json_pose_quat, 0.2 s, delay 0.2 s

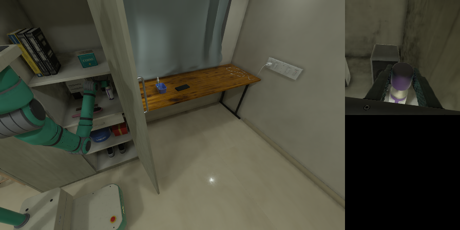R 287 701 180, 28 89 -37, 95 -30 0, 46. Camera 399 -493 751, 29 68 -68, 92 -40 0
{"arm": {"position": [0.287, 0.701, 0.180], "rotation": [0.334, -0.666, -0.489, -0.453], "gripper": 0.046}}

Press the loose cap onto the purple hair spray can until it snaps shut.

{"arm": {"position": [0.287, 0.703, 0.152], "rotation": [0.314, -0.682, -0.502, -0.429], "gripper": 0.033}}
